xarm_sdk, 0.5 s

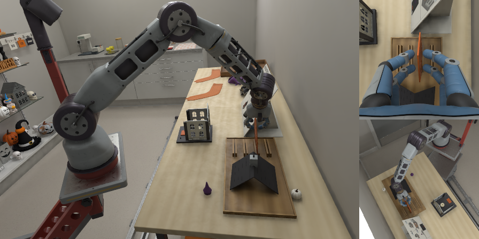R 865 60 160, 19 46 -87, 91 -42 -2, 16, tips 18 -16 147, 18 16 146, -18 16 147, -18 -16 146. Base. Camera 358 -757 702, 18 87 -46, 96 -26 -12
arm.set_servo_cartesian([864.8, 60.0, 160.0, -178.7, -29.9, 64.7])
arm.set_gripper_position(108)
arm.move_thumb(18.4, -16.4, 147.0)
arm.move_index(18.4, 15.7, 146.4)
arm.move_middle(-18.4, 15.9, 146.8)
arm.move_ring(-18.4, -16.2, 146.4)
base.move(0.0, 0.0, 0.0)

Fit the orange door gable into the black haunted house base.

arm.set_servo_cartesian([864.7, 60.0, 160.1, -178.7, -29.9, 64.7])
arm.set_gripper_position(0)
arm.move_thumb(18.4, -5.9, 147.1)
arm.move_index(18.4, 8.0, 146.5)
arm.move_middle(-18.4, 6.8, 146.9)
arm.move_ring(-18.4, -8.8, 146.4)
